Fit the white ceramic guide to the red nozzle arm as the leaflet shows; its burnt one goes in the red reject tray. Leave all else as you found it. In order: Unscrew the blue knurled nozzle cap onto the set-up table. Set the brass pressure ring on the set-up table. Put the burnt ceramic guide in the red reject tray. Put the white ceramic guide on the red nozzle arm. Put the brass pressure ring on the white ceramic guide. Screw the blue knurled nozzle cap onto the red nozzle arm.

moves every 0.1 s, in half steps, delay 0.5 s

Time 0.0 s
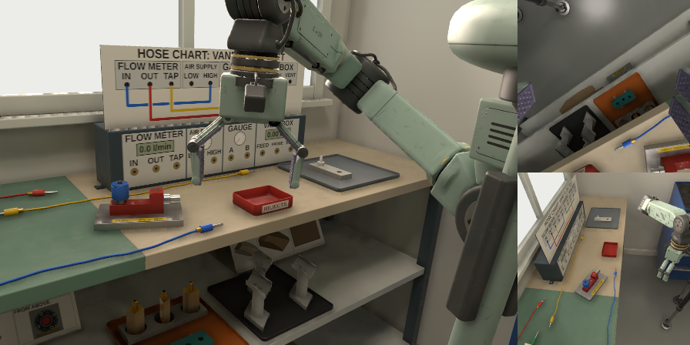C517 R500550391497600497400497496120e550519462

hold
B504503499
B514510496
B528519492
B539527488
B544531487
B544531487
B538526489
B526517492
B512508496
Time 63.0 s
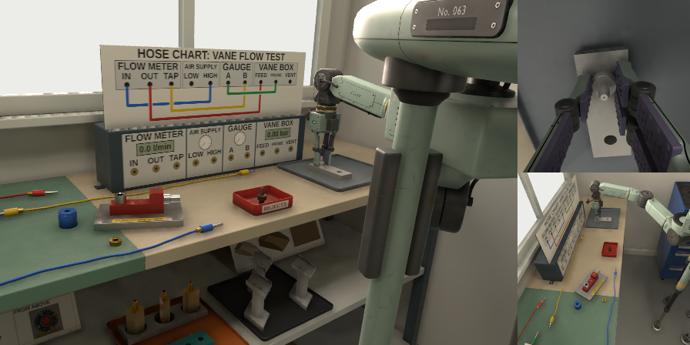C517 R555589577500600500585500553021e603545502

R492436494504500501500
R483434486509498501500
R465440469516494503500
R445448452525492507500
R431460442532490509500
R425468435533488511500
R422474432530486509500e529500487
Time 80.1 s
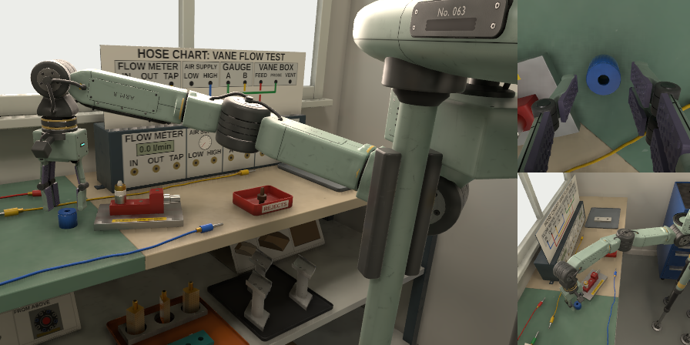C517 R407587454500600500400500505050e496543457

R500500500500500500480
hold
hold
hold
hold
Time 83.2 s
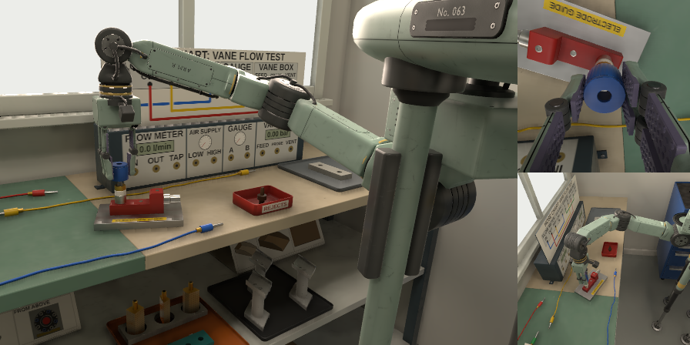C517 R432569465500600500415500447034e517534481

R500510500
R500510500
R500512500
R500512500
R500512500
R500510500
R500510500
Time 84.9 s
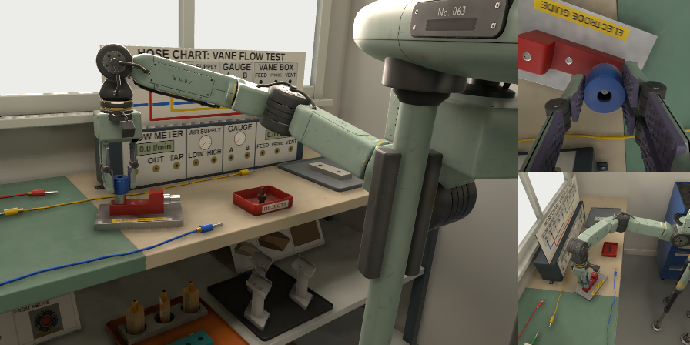C517 R432577465500600500415500447034e517538483

hold
R500502500500542500500
R500500500500586500500
R500500500500608500500
R500500500500608500500
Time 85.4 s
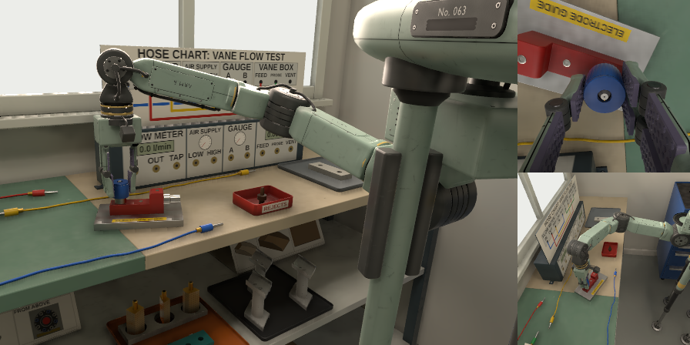C517 R432579465500600500415500447034e518539484

R500500500500608500500
R500500500500606500500
R500500500499610498500
R500500500499610498500
R500500500500610500500
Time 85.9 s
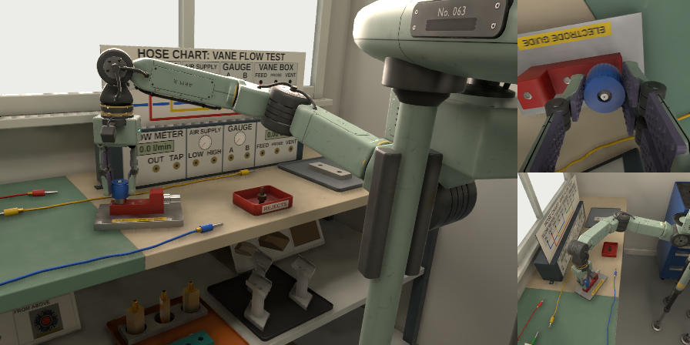C517 R432579465500600500401500513034e518537484

R500500500500608500500
R500500500500608500500
R500500500499608498500
R500500500499610498500
R500500500500608500500
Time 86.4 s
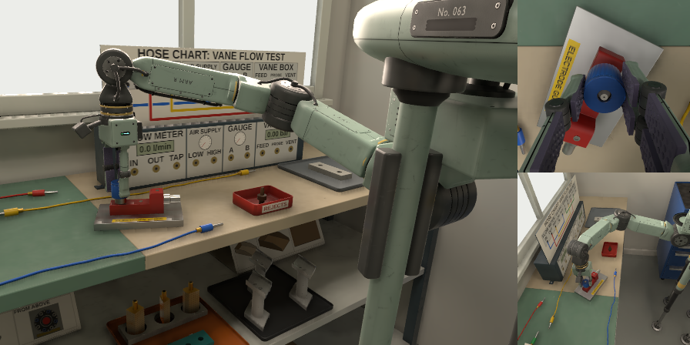C517 R432579465500600500455500589034e519534483

R500500500502606499500
R501500502502608499500
R501502502500606500500
R503502501500606500500e505478494
R502502499500610500500
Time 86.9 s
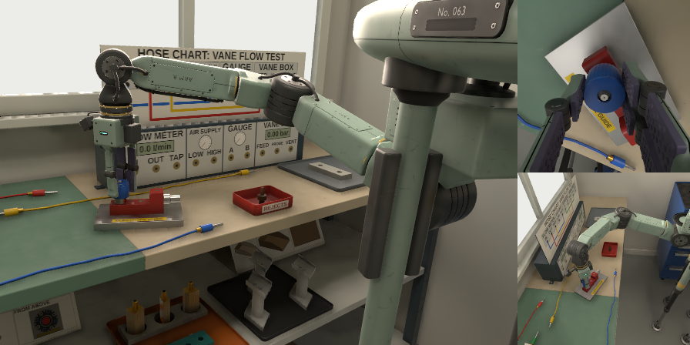C517 R432579464500600500549500587034e519531482

R502502499499608498500
R502502499499608498500e500500500
R502502499499608498500
R502502499499608498500e499498498
R502502499500600500500
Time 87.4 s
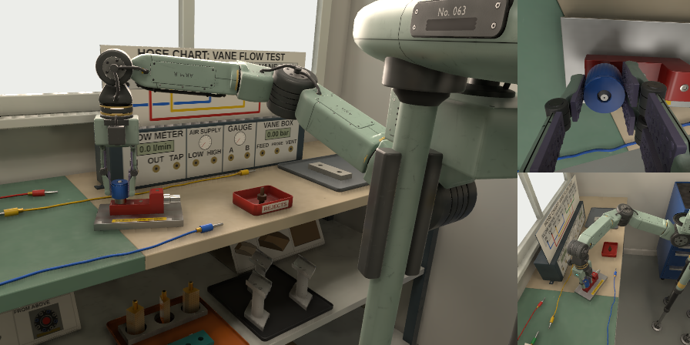C517 R431579465500600500600500509034e520526481

R502500499500566500500
R502498499499520498510
R502498499499460498509
R500498500500412500500
R500500500500390500500
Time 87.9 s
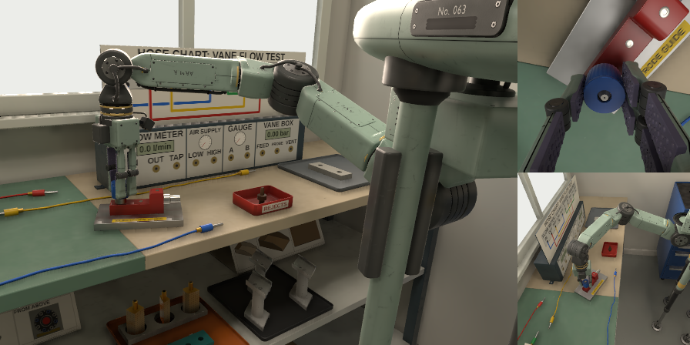C517 R432580465500600500564500423034e521524480

R499500498500384500500
R500500500500386500500
R500502500500386500500
R500500500500386500500
R500500500500384500500
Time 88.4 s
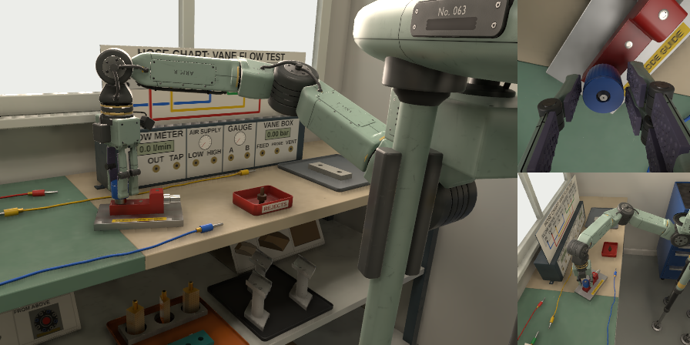C517 R432579465500600500589500455043e520526481

R500500500501384502500
R500500500500384500500
R500500500500386500500
R500500500500386500500
R500500500500386500500
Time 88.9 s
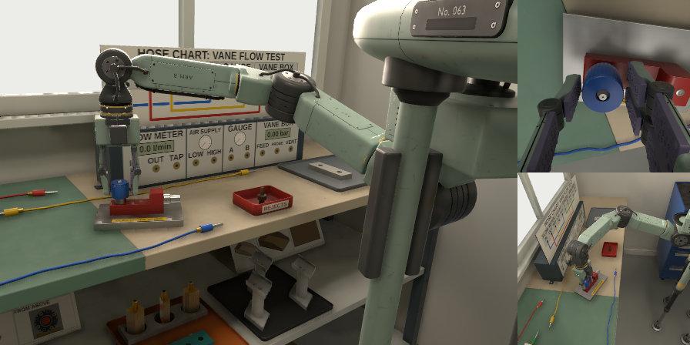C517 R432579465500600500584500554043e519530482

R500502500500386500500
R500500500500386500500
R500500500500386500500
R500500500500386500500
R500500500500386500500
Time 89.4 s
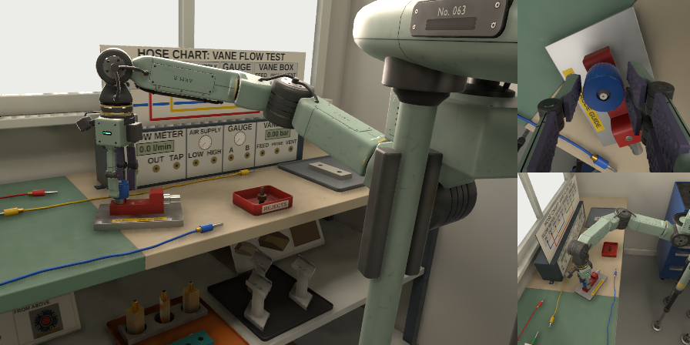C517 R432579465500600500495500600043e519534483

R500500500500388500500
R500500500500386500500
R500500500500386500500
R500500500500384500500
R499502498500386500500
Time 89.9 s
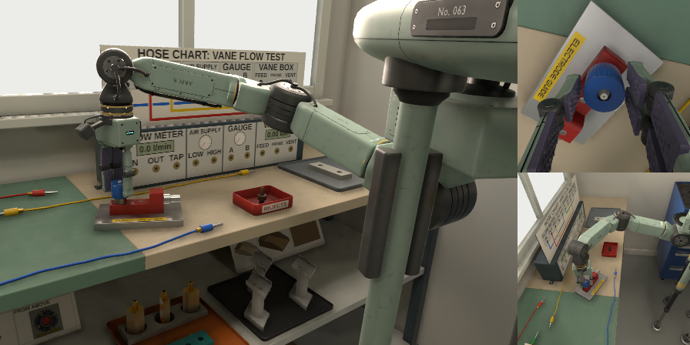C517 R432579465500600500411500546043e518537484

R499500498500384500500e501490497
R500500500500384500500
R501498502500392500487
R500500500500432500500
R500500500500484500500
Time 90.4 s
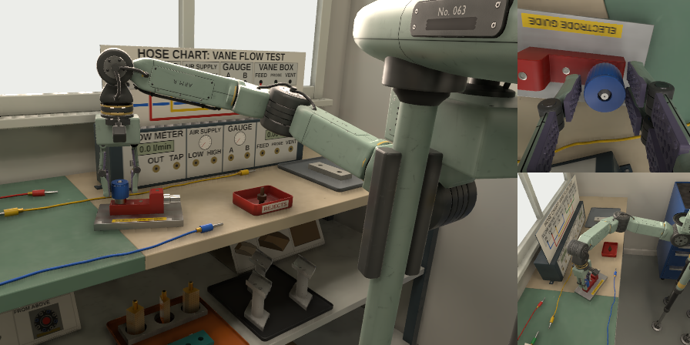C517 R432579465500600500415500447043e518539484

R500500500500544500500
R500500500500590500500
R500500500500610500500
R500502500500614500500
R500502500500614500500
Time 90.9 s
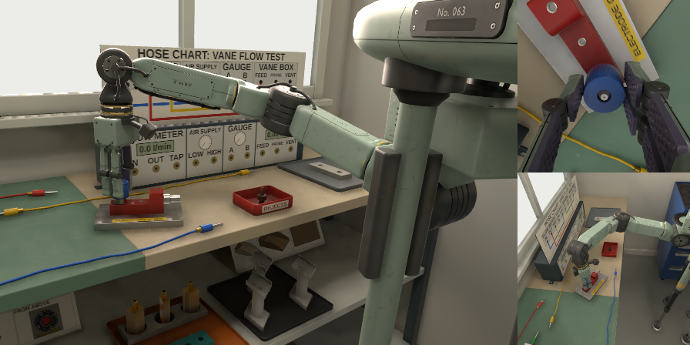C517 R432579465500600500469500405035e518538484

R500502500500616500500
R500502500500616500500
R500502500500616500500
R500502500499614498500
R500502500499614498500
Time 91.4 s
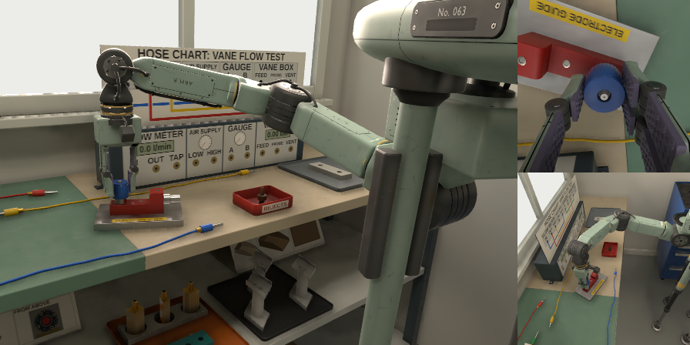C517 R432579465500600500406500467034e518536483

R500502500500614500500
R500502500500614500500
R500500500500614500500
R500500500500616500500
R500500500500614500500
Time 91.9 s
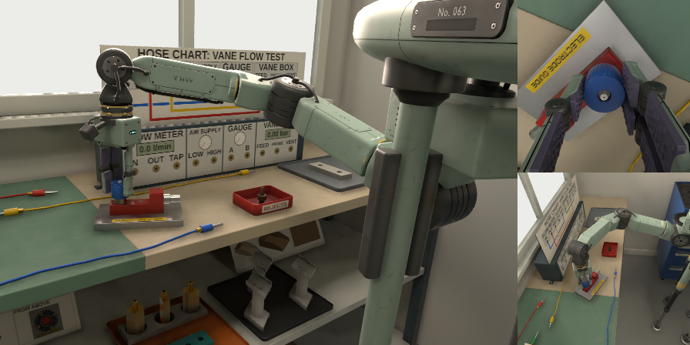C517 R432579465500600500424500565034e519532483

R500502500499616498500
R500502500499616498500
R500500500500614500500
R502502499502614499500
R502502499499614498500e498502501
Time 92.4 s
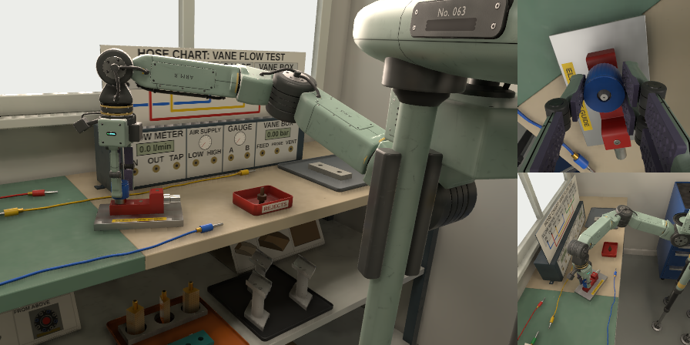C517 R432579465499600500517500599034e520529482

R502500499499616498500
R502502499499616498500e500500500
R502502499500614500500e497508503
R502502499500616500500
R502502499499616498500
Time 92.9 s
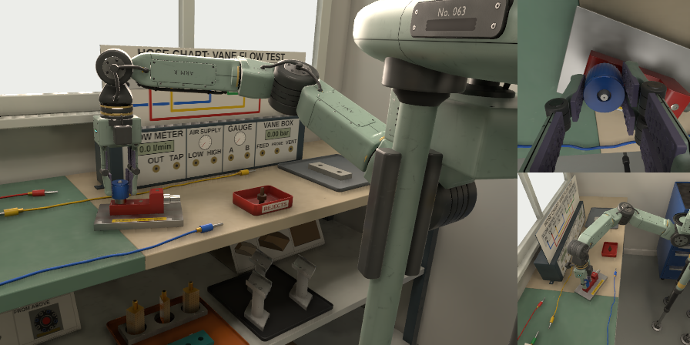C517 R432579465500600500594500535034e520525481

R502502499499606498500
R502500499499566498500
R502500499500526500500
hold
hold
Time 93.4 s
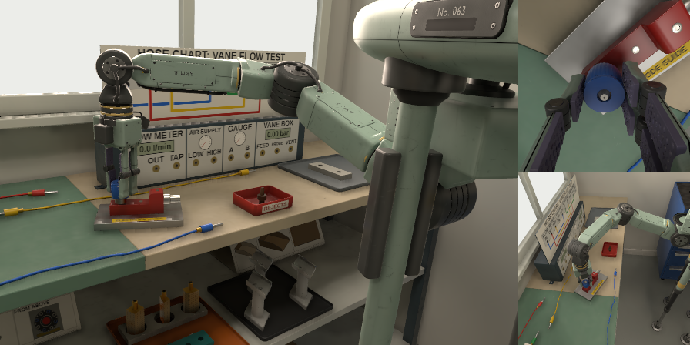C517 R431579465500600500577500436034e520525480

R500500500500500500500
hold
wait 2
R502500499499454498510
R502500499499408498509
R500500500500388500500
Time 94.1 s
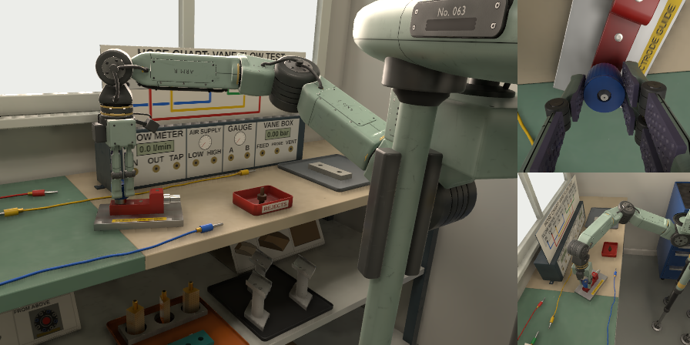C517 R432579465499600500554500416034e521523480

R500500500500386500500
R500500500500384500500
R500502500500386500500
R500502500501386502500
R500500500500386500500
R500500500500388500500
